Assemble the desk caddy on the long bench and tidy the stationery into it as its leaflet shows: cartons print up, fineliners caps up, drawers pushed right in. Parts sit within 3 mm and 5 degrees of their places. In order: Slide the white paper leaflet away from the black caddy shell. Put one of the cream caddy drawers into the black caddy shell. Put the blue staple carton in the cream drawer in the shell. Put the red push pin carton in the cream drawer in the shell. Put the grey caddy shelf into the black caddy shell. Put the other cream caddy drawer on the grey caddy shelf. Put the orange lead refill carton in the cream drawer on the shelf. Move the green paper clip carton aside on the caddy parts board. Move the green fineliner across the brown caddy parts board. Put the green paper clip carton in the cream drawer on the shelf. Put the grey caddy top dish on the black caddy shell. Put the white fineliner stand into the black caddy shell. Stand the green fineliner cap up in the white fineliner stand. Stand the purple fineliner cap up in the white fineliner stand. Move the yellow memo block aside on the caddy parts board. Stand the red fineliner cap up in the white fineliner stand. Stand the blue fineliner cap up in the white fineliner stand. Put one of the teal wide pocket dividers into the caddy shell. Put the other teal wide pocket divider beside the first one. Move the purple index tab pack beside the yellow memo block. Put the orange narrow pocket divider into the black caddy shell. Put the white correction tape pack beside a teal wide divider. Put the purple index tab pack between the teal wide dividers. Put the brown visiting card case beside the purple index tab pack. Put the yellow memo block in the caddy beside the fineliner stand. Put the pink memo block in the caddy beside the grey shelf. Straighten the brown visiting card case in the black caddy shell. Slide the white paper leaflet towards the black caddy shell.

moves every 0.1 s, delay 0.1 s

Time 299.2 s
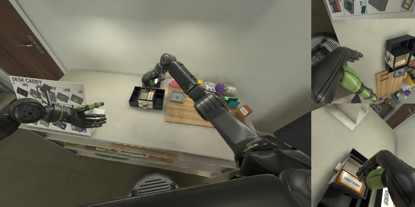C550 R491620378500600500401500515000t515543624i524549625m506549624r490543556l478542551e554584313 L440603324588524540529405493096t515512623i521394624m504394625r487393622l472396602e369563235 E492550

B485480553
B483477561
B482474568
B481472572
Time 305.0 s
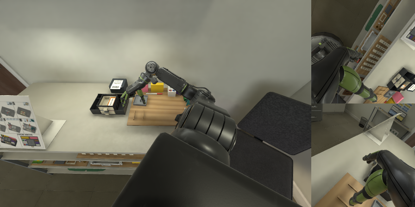C547 R474617360493597477404487475096t515488623i524605624m506606625r490540566l478539559e556593340 L389604243526524594524405518096t515512623i521394624m504394625r487393622l472396602e410564132 E442547

R559499526503507498500
R559499525503507498500
R559499525504507498500
R560500526505507498500
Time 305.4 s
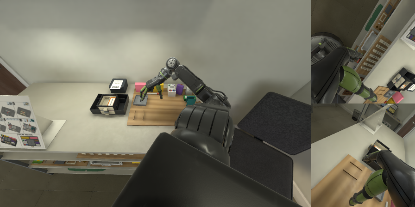C547 R499616371491598482402488485096t515488623i524605624m506606625r490540566l478539559e569592332 L389604244526524594524405518096t515512623i521394624m504394625r487393622l472396602e410564132 E442547

R559500527506506497500
R559500526506506497500
R558500524507505497500
R558504524508504497500
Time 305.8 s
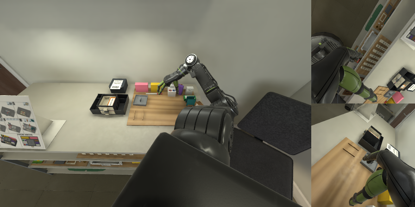C547 R525616383493599491401492494096t515488623i524605624m506606625r490540566l478539559e575592326 L389604244526524594524405518096t515512623i521394624m504394625r487393622l472396602e410564132 E442547

R556509524508504497500
R554518523508504497500
R552526522508503497500
R548533520508502497500
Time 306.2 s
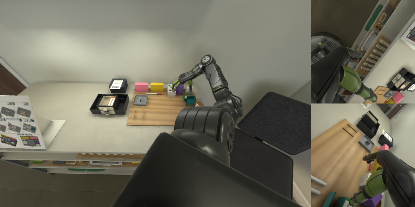C547 R549622394495600503400495499096t515488623i524605624m506606625r490540566l478539559e578591325 L389604244526524594524405518096t515512623i521394624m504394625r487393622l472396602e409564132 E442547

R542534518507501496500
R533529514506501497500
R524520509505501498500
R513510504
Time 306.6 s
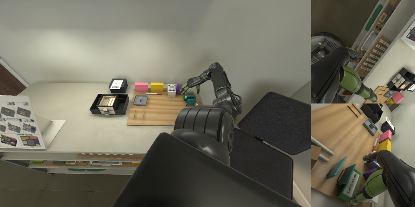C547 R567637402499599513400499501096t515488623i524605624m506606625r490540566l478539559e576588327 L389604243526524594524405518096t515512623i521394624m504394625r487393622l472396602e409564131 E442547

hold
hold
hold
hold
hold
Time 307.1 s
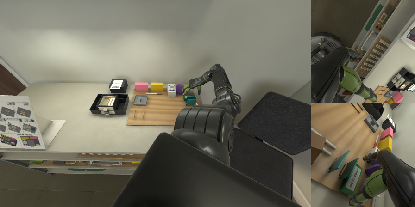C547 R568637402500599514400500501096t515488623i524605624m506606625r490540566l478539559e576588328 L389604243526524594524405518096t515512623i521394624m504394625r487393622l472396602e409564132 E442547

R499499499
R498499499
hold
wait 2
R499503497
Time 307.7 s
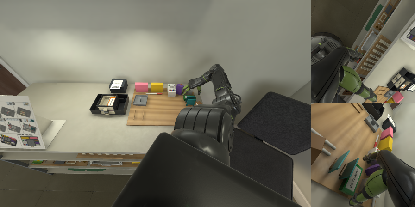C547 R567637402500599514400500501096t515488623i524605624m506606625r490540566l478539559e576588327 L389604244526524594524405518096t515512623i521394624m504394625r487393622l472396602e409564132 E442547

R498507496500501500500
R498513497
R499518498
R500518499
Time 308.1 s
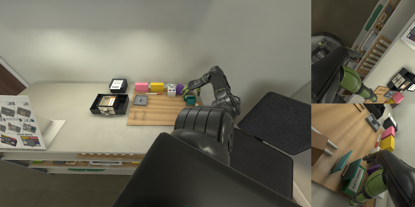C547 R567641401500599514400500502096t515488623i524605624m506606625r490540566l478539559e576590327 L389604244526524594524405518096t515512623i521394624m504394625r487393622l472396602e409564132 E442547

R500514499
R500508499
hold
hold
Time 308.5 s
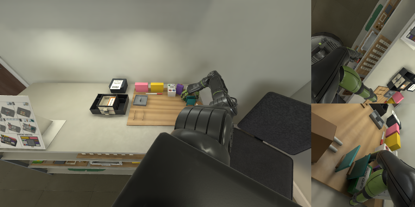C547 R567648401500599514400500502096t515488623i524605624m506606625r490540566l478539559e574592327 L389604243526524594524405518096t515512623i521394624m504394625r487393622l472396602e409564132 E442547

hold
hold
Rt500511502i500494501m500494500
Rt500517502i500488501m500488500
Rt500515501i500490501m500488500
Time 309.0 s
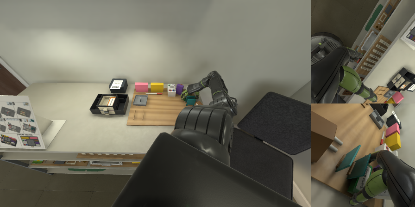C547 R567648401500599514400500502094t515493624i523601626m506602625r490540566l478539559e574592327 L389604244526524594524405518096t515512623i521394624m504394625r487393622l472396602e409564132 E442547

Rt500499500i500503499m500488500
Rt500505501i500502500m500498500
Rt500515502i500496501m500495500r500500498l501500498
Rt501527502i499489502m500493500r500500497
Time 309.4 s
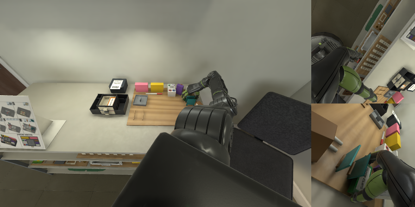C547 R567648401500599514400500502091t515493624i524602625m506596625r490540566l478539559e574592327 L389604243526524594524405518096t515512623i521394624m504394625r487393622l472396602e409564132 E442547

Rt501525501i499490502m500488500l501501497
Rm500487500r500500497
Ri500490502m500486500r500500497l501500498
Rt500522501l500500498
Rr500500497l500500498
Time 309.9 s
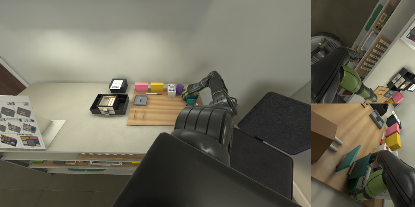C547 R567648401500599514400500502086t515498625i524599626m506598625r490540560l479540555e574592327 L389604243526524594524405518096t515512623i521394624m504394625r487393622l472396602e409564132 E442547

hold
R499498499r500501497l500501498
R499494499
R499490498
R499485499m500487500r500501498l500501498
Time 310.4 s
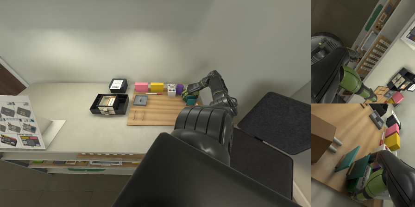C547 R567647401500599514400500502086t515498625i524599626m506598625r490541558l479541553e574592327 L389604243526524594524405518096t515512623i521394624m504394625r487393622l472396602e409564132 E442547

R499483500
R499479500
R500478499r499502499e507492498
R500485499
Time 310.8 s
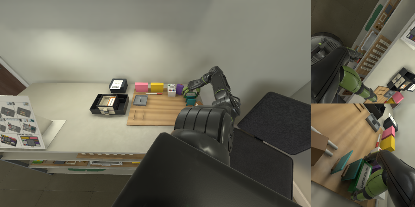C547 R567639401500599514400500502086t515498625i524599626m506598625r490542556l478542551e576590326 L389604243526524594524405518096t515512623i521394624m504394625r487393622l472396602e409564132 E442547

hold
hold
hold
R490482498500498500500
R479467496499496500500
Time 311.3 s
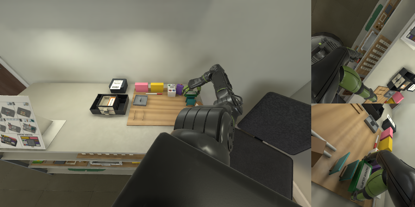C547 R567637401500599514400500502086t515498625i524599626m506598625r490543556l478542551e577589326 L389604243526524594524405518096t515512623i521394624m504394625r487393622l472396602e409564132 E442547

R460473494498493500500
R442486492497490501500
R436495491498489501500
R435500491499489501500e489504509
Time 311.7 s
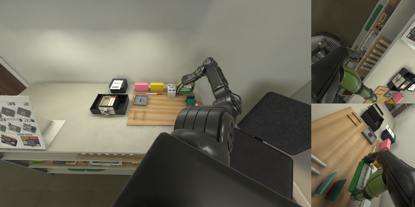C547 R550627399498599511400499491086t515498625i524599626m506598625r490543556l478542551e576589327 L389604243526524594524405518096t515512623i521394624m504394625r487393622l472396602e409564132 E442547

R434500491500488501500
R439502492502488501500
R452516493503491501500
R468532495502495501500
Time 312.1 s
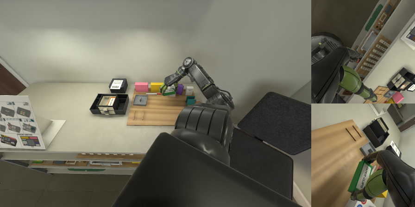C547 R522628395497599511404499474086t515498625i524599626m506598625r490543556l478542551e570590332 L389603244526524594524405518096t515512623i521394624m504394625r487393622l472396602e410564132 E442547

R483540496502497501500
R494538498
R499528499
R501517500
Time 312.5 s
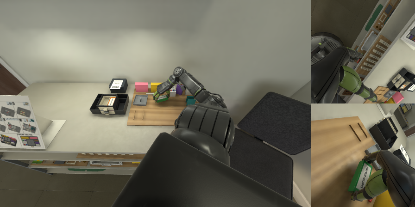C547 R513644394496599513405500468086t515498625i524599626m506598625r490543556l478542551e566596331 L389604243526524594524405518096t515512623i521394624m504394625r487393622l472396602e410564132 E442547

R501508499
hold
hold
hold
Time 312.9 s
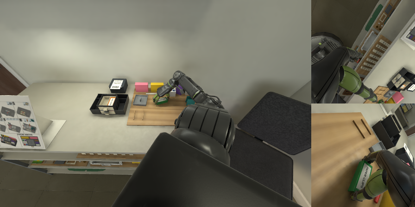C547 R513648394495599513405499468086t515498625i524599626m506598625r490543556l478542551e564598331 L389604244526524594524405518096t515512623i521394624m504394625r487393622l472396602e410564132 E442547

Rt500517501i499493501m500490500
Rt500506501i500498501m500497501
Rt500499500i500501500m500501500
Rt500497500i500502500m500503500
Rt500496500i500503499m500505500
Rt501494499i500504499m500506500r500498504l500499504
Rt501494499i500504499m500504500r500499504l500499503
Rt501497499r500498507l501498506
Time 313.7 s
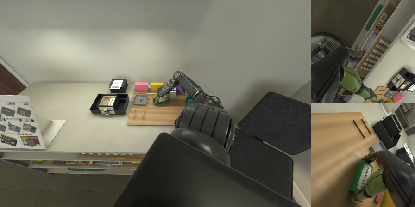C547 R513648394495599513405499468096t515492624i524604625m506603626r490542556l478541552e564598331 L389604243526524594524405518096t515512623i521394624m504394625r487393622l472396602e410564132 E442547

R500498500r500500504l501499503
R501490500t500501500r500500504l500500503
R501481501r500500502l500500502
R500477501i500499500r500500502
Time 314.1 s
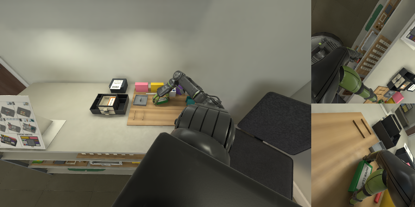C547 R513647394495599513405500468096t515488623i524605624m506605625r490541563l478540557e565597331 L389604243526524594524405518096t515512623i521394624m504394625r487393622l472396602e410564132 E442547

R500477500
R500484500r500500501l501500501
Rr500499501
hold
